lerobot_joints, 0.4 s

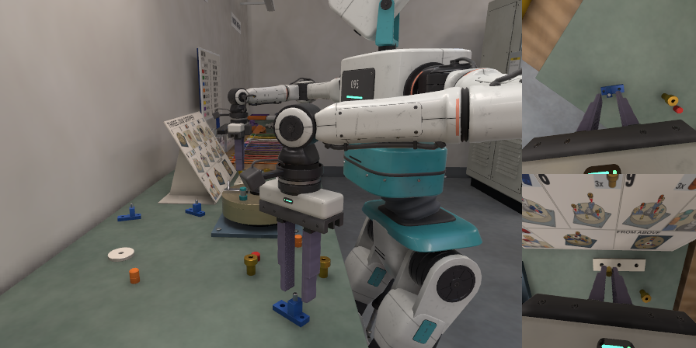R joints 79 78 -82 104 -93 88 46, 410 -432 890, 0 0 -100, -35 -94 0, 13. L joints 85 79 -92 114 -93 84 71, 384 383 876, 0 0 -100, 58 -82 0, 34. Torso joints 349. Base. Camera 509 881 1192, -13 -96 -24, -99 14 -1
{"right_j1.pos": 79.2, "right_j2.pos": 78.4, "right_j3.pos": -82.1, "right_j4.pos": 103.9, "right_j5.pos": -93.0, "right_j6.pos": 87.9, "right_j7.pos": 45.8, "right_grip.pos": 11, "left_j1.pos": 85.2, "left_j2.pos": 78.7, "left_j3.pos": -92.0, "left_j4.pos": 113.9, "left_j5.pos": -93.4, "left_j6.pos": 84.2, "left_j7.pos": 70.7, "left_grip.pos": 26, "t1.pos": 349.0, "forward.pos": 0.0, "left.pos": 0.0, "turn_left.pos": 0.0}

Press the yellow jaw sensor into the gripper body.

{"right_j1.pos": 84.8, "right_j2.pos": 67.0, "right_j3.pos": -83.3, "right_j4.pos": 111.8, "right_j5.pos": -91.2, "right_j6.pos": 92.9, "right_j7.pos": 48.0, "right_grip.pos": 0, "left_j1.pos": 85.3, "left_j2.pos": 78.7, "left_j3.pos": -91.9, "left_j4.pos": 113.9, "left_j5.pos": -93.3, "left_j6.pos": 84.4, "left_j7.pos": 70.7, "left_grip.pos": 26, "t1.pos": 347.7, "forward.pos": 0.0, "left.pos": 0.0, "turn_left.pos": 0.0}
